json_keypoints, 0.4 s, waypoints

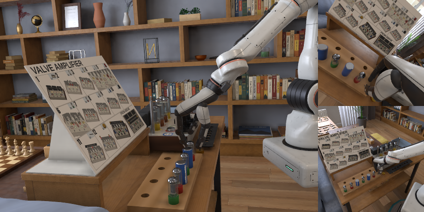R 492 34 839, 0 0 -100, 93 -36 0, 5, tips 22 47 176, 22 85 178, 9 62 106, -15 57 94, -30 55 85. Base. Camera 700 1028 1178, -10 -98 -20, -99 12 -6
{"arm": {"points": [492.1, 34.1, 958.7, 480.6, 38.7, 838.7, 503.9, 29.8, 838.7], "thumb": [21.7, 47.2, 176.4], "index": [22.5, 84.9, 178.0], "middle": [8.8, 62.0, 106.1], "ring": [-14.6, 56.7, 93.9], "little": [-30.0, 55.2, 84.7]}, "base": [0.0, 0.0, 0.000]}

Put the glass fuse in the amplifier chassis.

{"arm": {"points": [491.7, 34.2, 936.4, 481.2, 38.4, 816.3, 502.8, 30.1, 816.4], "thumb": [21.5, 48.5, 176.7], "index": [22.5, 84.4, 178.2], "middle": [8.9, 62.0, 105.8], "ring": [-13.6, 56.7, 94.0], "little": [-30.1, 56.2, 84.7]}}
